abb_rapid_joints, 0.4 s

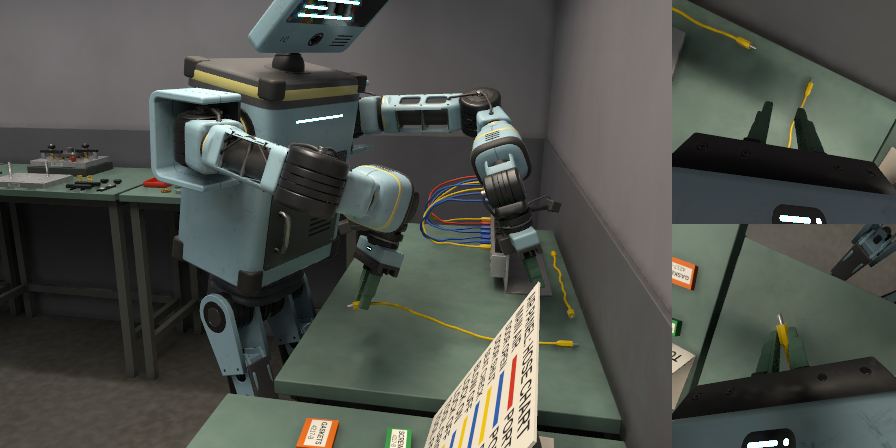R joints 97 19 -108 115 -89 90 39, 285 -103 105, -19 -29 -94, -84 55 0, 13. L joints 107 21 -117 88 -106 70 -76, 551 151 126, 31 20 -93, 52 -85 -1, 32. Torso joints 503. Base. Camera 891 -1083 577, -54 80 -26, 83 56 -1
T_ROB_R: MoveAbsJ [96.6,19.5,-108.4,115.3,-89.2,89.8,39.4], vmax, fine, tool0;
T_ROB_R: g_MoveTo 12.9;
T_ROB_L: MoveAbsJ [106.7,21.5,-116.8,88.0,-106.1,69.6,-75.9], vmax, fine, tool0;
T_ROB_L: g_MoveTo 32.0;
Set_torso [503.3];
Set_base [0.0,0.0,0.0];

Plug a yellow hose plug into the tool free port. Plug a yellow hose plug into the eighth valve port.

T_ROB_R: MoveAbsJ [96.5,19.5,-108.4,115.1,-89.2,89.7,39.1], vmax, fine, tool0;
T_ROB_R: g_MoveTo 0.0;
T_ROB_L: MoveAbsJ [104.8,18.8,-116.4,84.1,-106.2,68.1,-79.5], vmax, fine, tool0;
Set_base [0.0,0.1,0.0];
